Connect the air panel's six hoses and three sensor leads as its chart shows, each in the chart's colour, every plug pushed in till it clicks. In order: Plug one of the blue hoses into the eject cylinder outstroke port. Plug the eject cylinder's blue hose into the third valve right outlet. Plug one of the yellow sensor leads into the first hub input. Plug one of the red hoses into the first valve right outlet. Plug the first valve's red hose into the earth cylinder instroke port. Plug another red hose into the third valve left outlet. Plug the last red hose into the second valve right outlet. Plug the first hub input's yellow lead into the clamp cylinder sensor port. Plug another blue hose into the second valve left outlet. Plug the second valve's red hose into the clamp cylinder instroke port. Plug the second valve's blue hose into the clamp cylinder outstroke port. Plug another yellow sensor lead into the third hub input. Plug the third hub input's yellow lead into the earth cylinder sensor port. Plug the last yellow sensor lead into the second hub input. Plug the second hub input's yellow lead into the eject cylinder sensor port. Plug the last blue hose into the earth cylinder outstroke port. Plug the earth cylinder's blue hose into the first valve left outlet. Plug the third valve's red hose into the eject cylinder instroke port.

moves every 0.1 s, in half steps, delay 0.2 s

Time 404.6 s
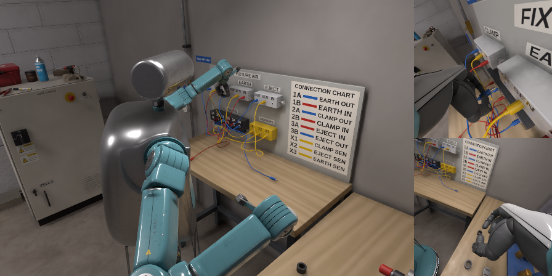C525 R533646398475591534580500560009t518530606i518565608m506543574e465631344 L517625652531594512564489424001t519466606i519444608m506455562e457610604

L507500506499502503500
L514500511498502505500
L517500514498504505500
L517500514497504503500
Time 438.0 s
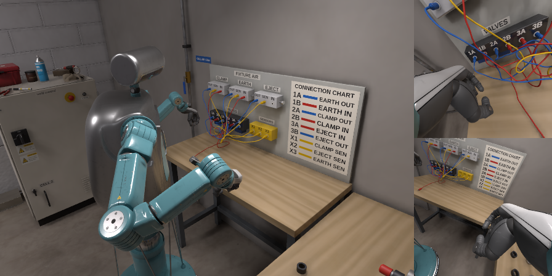C525 R504646448474591534579500561009t518530606i518565608m506543574e437631392 L470668655514597480442492419008t517469606i518437608m507456574e389655626

L492464436489570496500e470450535
L492462436489566494500e477450532
L492460436490562491500e482452528
L491458439489556490500e485454526
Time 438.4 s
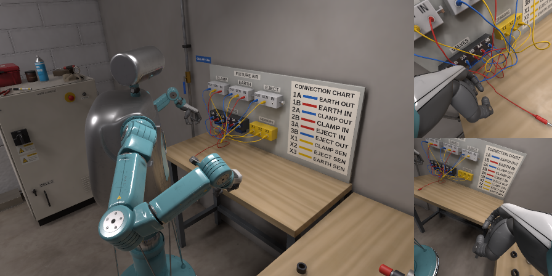C525 R504646448474590534579500561009t518530606i518565608m506543574e437631392 L468661642502595470409489459008t517469606i518437608m507456574e382645633

L490460443487548490500e491460524
L493464449488542492500e494464522
L492468456488536492500e496468517
L492472462490530491500e497474512
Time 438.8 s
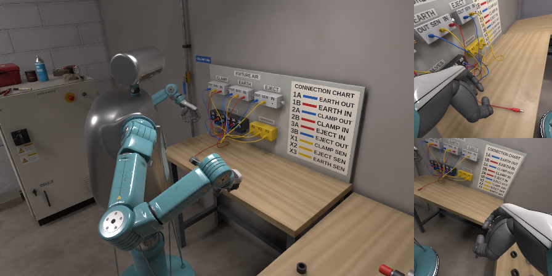C525 R504646448474591534579500561009t518530606i518565608m506543574e437631392 L466652629495593464400494497008t517469606i518437608m507456574e380636638

L494476472490522493500e500478511
L497484479494516496500e500484509
L497490488497510497500
L498496495497504499500
